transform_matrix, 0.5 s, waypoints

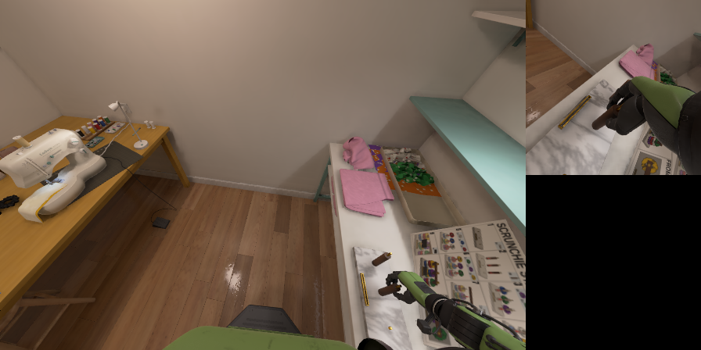R 279 -439 866, 1 1 -100, 100 5 1, 13, tips 15 34 123, 25 64 125, 4 60 124, -10 41 60. Base. Head 5 48. Camera 128 5 1584, 67 6 -74, 9 -100 0
matrix: -0.051 0.999 0.009 0.279 0.999 0.051 0.006 -0.439 0.006 0.009 -1.000 0.866; gripper: 0.013; thumb: 0.015 0.034 0.123; index: 0.025 0.064 0.125; middle: 0.004 0.060 0.124; ring: -0.010 0.041 0.060
base: 0.000 0.000 0.000
head: 0.086 0.837

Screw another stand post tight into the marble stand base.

matrix: 0.163 0.987 -0.017 0.280 0.987 -0.163 0.003 -0.438 0.000 -0.018 -1.000 0.868; gripper: 0.000; thumb: 0.019 0.063 0.109; index: 0.021 0.046 0.118; middle: 0.006 0.048 0.118; ring: -0.010 0.041 0.057
head: 0.087 0.840
